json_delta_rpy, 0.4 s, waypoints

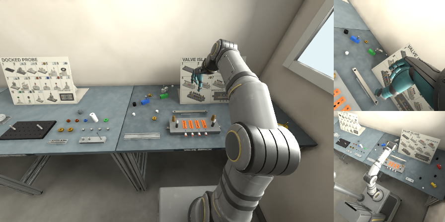R 534 -3 227, 0 0 -100, 97 22 0, 51, tips 15 3 104, 15 81 106, 3 52 96. Base. Camera 22 156 551, 72 -2 -69, -3 -100 0

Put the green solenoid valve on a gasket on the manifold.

{"arm": {"grip": 1.00, "thumb": {"thumb_x": -2.0, "thumb_y": -14.0, "thumb_z": -1.0}, "index": {"index_x": 3.2, "index_y": 8.1, "index_z": -1.4}, "middle": {"middle_x": -0.1, "middle_y": 37.4, "middle_z": 8.7}}}
